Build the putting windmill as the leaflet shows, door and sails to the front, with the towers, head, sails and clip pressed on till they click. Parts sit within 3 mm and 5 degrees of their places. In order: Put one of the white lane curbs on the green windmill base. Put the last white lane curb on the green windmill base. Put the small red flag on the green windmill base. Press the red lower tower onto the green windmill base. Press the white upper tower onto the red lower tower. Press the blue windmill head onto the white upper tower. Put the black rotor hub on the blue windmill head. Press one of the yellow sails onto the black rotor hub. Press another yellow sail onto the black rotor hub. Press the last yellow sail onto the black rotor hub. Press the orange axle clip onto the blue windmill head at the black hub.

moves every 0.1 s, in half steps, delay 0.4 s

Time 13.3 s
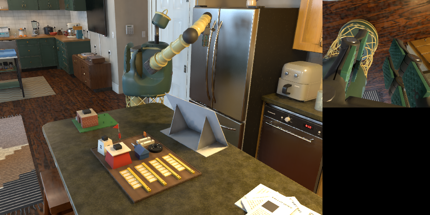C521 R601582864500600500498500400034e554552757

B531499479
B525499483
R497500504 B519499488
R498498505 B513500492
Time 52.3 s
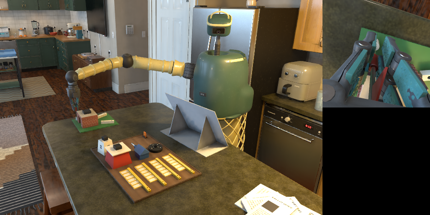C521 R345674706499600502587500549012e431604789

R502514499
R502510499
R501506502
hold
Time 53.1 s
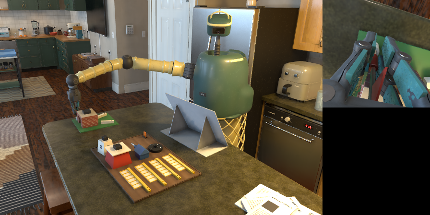C521 R345680706499600501587500549012e431607789

R502500499500498500540
R502500499500500500540
R500498500500500500523
R502498499
hold
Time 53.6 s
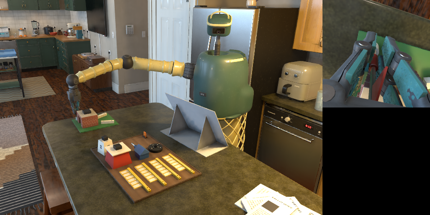C521 R346680706499600502587500550022e431607789

R502496499
R502486499
R502472499
R502448499
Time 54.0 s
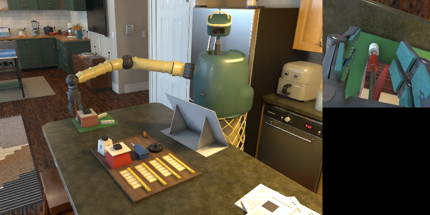C521 R345680706499600502587500550056e431607789

R503426498
R513408479500502500500
R528406455
R546430422500504500500
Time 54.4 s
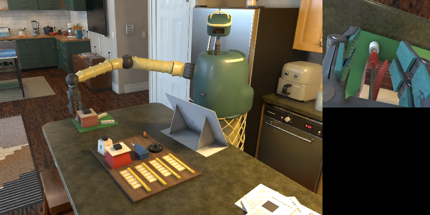C521 R345678706499600502587500550056e431606790

R560464398500506500500
R565488386500508500500
R564498384500508500500
R565500386499508498500
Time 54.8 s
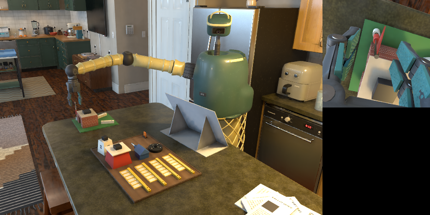C521 R349658700499600501587500549056e432597785

R568498387499508498500
R566496383499508498500
R562496381498508501500
R560498382498508501500
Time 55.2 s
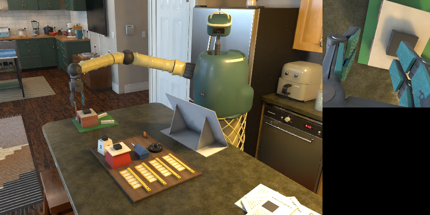C521 R361656679499600501590500545056e434594774

R559498387497508499500
R561496388499508498500
R563494392500508500500
R564498396498506501500
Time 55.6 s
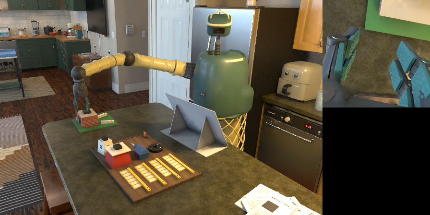C521 R374655654500600501592500539056e437594756

R556502407498504501500
R541504429
R526504451
R512502477
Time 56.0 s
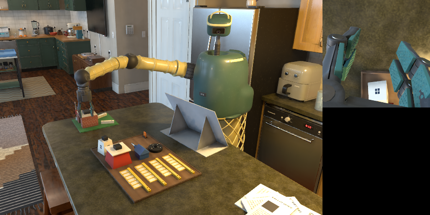C521 R387655630501600501594499533056e444595735

hold
hold
hold
hold
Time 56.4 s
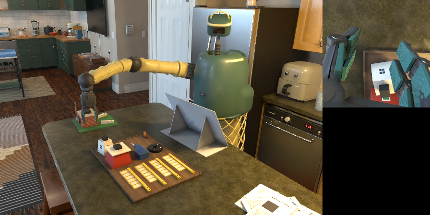C521 R396655614501600500595499531056e451597721

B500500504
B500500518
R503500496 B500500536
R506500490 B500500550
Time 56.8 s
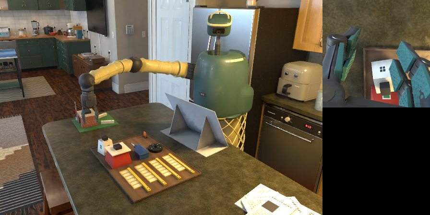C521 R397655613500600500595500531056e452597720

R507500492 B500500558
R505498497 B500500559
B500500553
R499498503 B500500541
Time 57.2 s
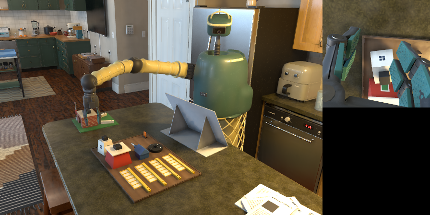C521 R405655602501600499593500536056e454597712

R497498504 B500500523
R496498505
R492498507499502498500
hold
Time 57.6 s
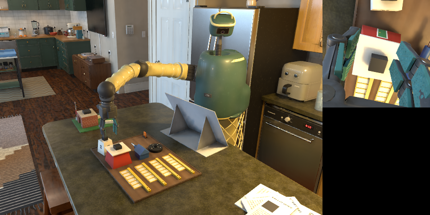C521 R436655569500600500586500552056e466597685

hold
hold
hold
hold
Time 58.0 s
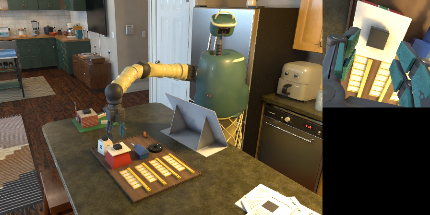C521 R443655563500600500584500555056e468597680

hold
hold
R503502501
R503520501
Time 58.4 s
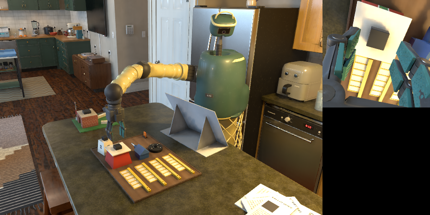C521 R443655563501600500584499554056e468597680

R503544501
R504560500
R504562500
R505548502
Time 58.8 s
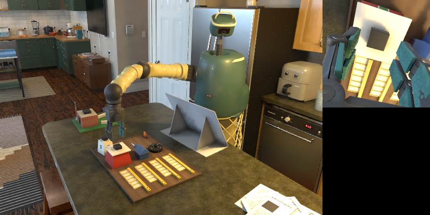C521 R443656563501600500584499554056e468597680

R504526503
R504510503
hold
hold
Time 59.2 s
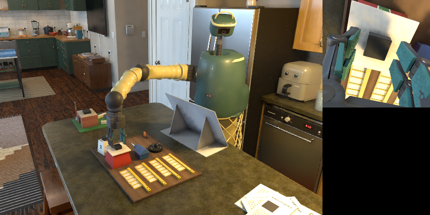C521 R443668563501600500584499554056e466603680

hold
R500498500500500500460
R500498500500500500460
R502500499500500500460
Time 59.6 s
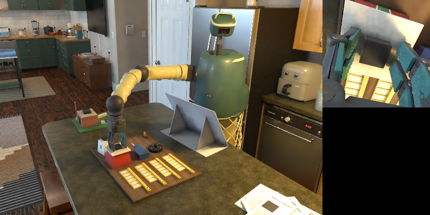C521 R444671563501600500584499554056e466604681

R502500499500500500464
R502500499
hold
R501490502
R501468502
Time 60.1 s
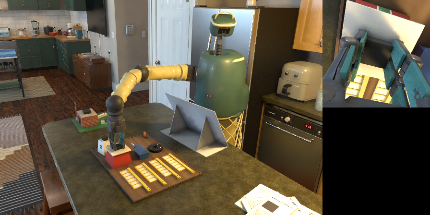C521 R443670563501600500584499554035e466604681

R501438502
R503408501
R504392500
R504388500
R504388503
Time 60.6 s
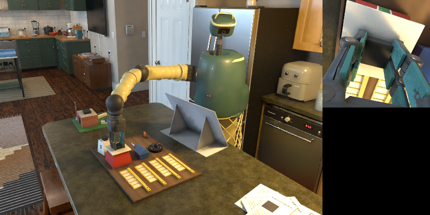C521 R443668563501600500584499554035e466603681

R508386507
R522402522
R541430546
R544462555
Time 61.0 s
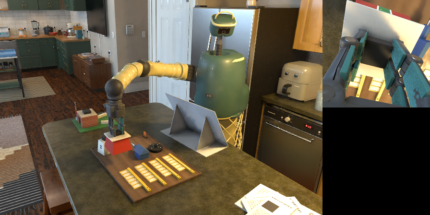C521 R444644563501600500584499554035e470591681

R532482549
R521496530
hold
hold
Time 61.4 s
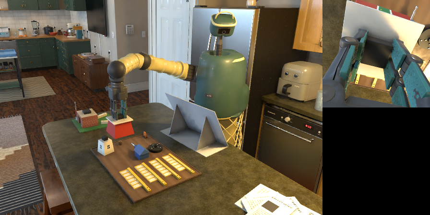C521 R450627570500600500584500554035e465580690

hold
hold
hold
R501498502 B500500499
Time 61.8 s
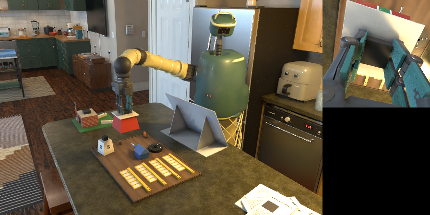C521 R453625575501600500584499554035e462578694

B500500490
B500500473
R496498505 B500500456
R493498508 B500500445
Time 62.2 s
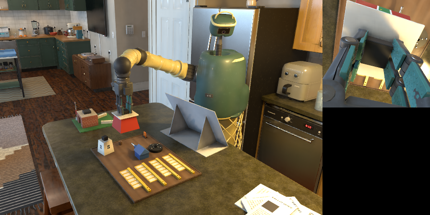C521 R453626575501600500584499554035e462579694

B500500440
R501496502 B500500443
B500500454
R505496497501500502500 B500500470
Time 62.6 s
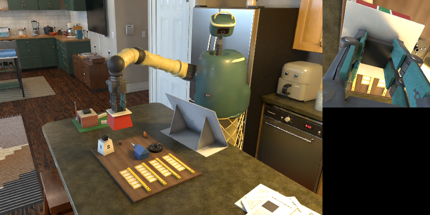C521 R440626587500600500588499548035e458578706

R506498494 B500500487
R507500492
hold
hold
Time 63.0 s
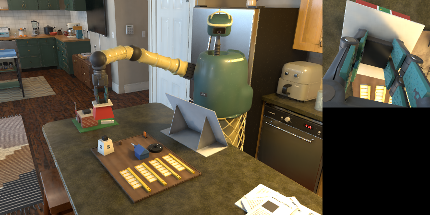C521 R413625618501600499594499533035e450579732

R499496503
hold
hold
hold
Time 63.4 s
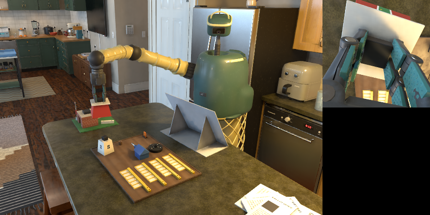C521 R411626622500600500595500531035e450578735

hold
hold
R489498517500502500500
R476500539500510500500
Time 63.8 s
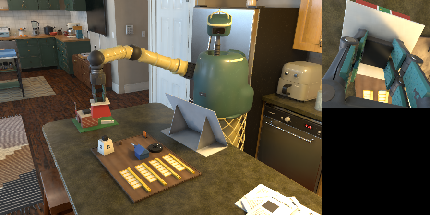C521 R411626622501600500595500531035e450578735

R459506566500528500500
R447512586500546500500
R438512598499560498500
R436512604499570498500
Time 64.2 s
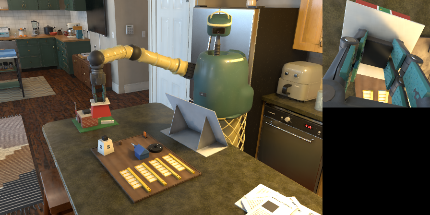C521 R410626623500600500595500531035e449578736

R436514607500574500500
R437516606501574502500
R438516607500572500500
R439516612500572500500
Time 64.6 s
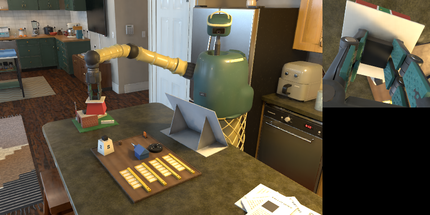C521 R399628640500600499600500500035e443578751

R436516611500572500500
R438518603502566499500
R453530581502544499500
R472536552500522500500
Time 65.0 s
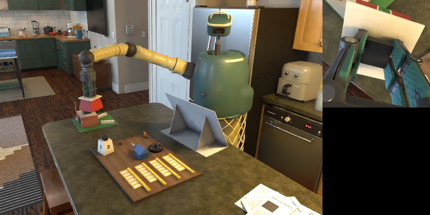C521 R385632662500600499585500447035e439578770

R489534525501510502500
R497522506
R501512497
R501506497500498500500
